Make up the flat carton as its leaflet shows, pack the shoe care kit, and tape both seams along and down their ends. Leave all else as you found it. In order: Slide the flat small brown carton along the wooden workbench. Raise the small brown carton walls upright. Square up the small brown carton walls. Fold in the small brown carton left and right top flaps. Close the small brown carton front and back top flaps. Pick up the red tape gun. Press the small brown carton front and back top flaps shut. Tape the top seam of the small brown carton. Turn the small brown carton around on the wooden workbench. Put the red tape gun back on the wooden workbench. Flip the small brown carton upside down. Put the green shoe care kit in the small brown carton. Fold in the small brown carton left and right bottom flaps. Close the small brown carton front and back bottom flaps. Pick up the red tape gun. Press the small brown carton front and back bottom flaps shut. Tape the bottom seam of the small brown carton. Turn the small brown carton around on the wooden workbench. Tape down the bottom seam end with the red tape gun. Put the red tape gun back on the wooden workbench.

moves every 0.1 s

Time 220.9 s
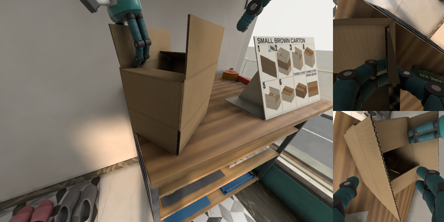C532 R524485314460584536443446562102t500439650i512556651m488558651e617456266 L481513333517599504423510563000t500511644i512495646m488497645e431426275 E497532

R498499511488507491500t500479494i500523494m500523494
R497499512488507490500i500512496
R497498512488507490500
R498498511487507491500
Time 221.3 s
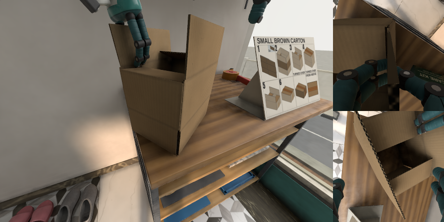C532 R524485318475594523444467576126t500425645i512573647m488573647e605452275 L481513333517599504423510563000t500511644i512495646m488497645e431426275 E497532

R498497511488506491500t500501500
R498497511488506491500
R498498511488507491500
R498499512488507491500e468490511
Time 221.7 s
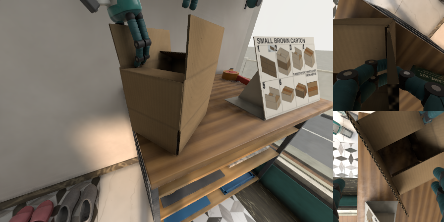C532 R523484323489599506449490586126t500426646i512573646m488573647e592449282 L481513333517599504423510563000t500511644i512495646m488497645e431426275 E497532

R497498512488506491500e466486509
R497498512488506491500e465484507
R498500511488507491500e463486507
R498499512489507490500e460488505
